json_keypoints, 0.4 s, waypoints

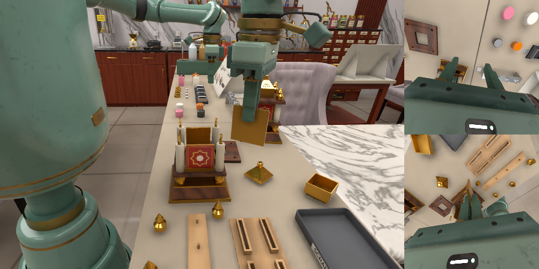R 438 -70 243, 0 0 -100, -51 -86 0, 4. L 419 418 201, 0 0 -100, 7 100 0, 59. Base. Camera 325 -437 386, 7 89 -44, 100 -7 2
{"right": {"points": [437.9, -69.9, 362.9, 443.7, -59.4, 242.9, 431.4, -80.3, 243.0]}, "left": {"points": [418.3, 417.8, 321.1, 421.3, 457.5, 201.2, 415.8, 378.6, 201.1]}, "base": [0.0, 0.0, 0.000]}

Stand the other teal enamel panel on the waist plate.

{"right": {"points": [425.2, -28.3, 370.9, 434.7, -22.1, 250.8, 414.6, -34.4, 250.9]}, "left": {"points": [418.3, 418.0, 321.1, 421.3, 457.6, 201.2, 415.9, 378.7, 201.0]}, "base": [0.0, 0.2, 0.000]}
